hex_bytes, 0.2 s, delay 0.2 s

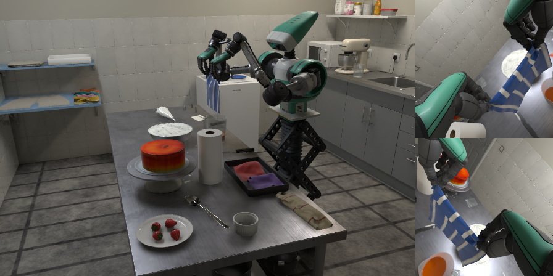R -6 341 2015, -2 100 -1, -75 -2 -66, 0, tips 14 37 125, 20 49 125, 4 50 125, -13 47 122, -27 49 109. L 49 340 1851, -2 100 0, 100 2 -2, 0, tips 15 -37 125, 21 -49 125, 3 -47 125, -12 -47 122, -28 -49 109. Base. Camera 1594, 0 34 94, 100 1 0

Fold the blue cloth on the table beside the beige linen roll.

800800800800800800FFF800800800800800800800800800800800800800800800800800800800800800FFF8008008008008008008008008008008008008008008008008A3800
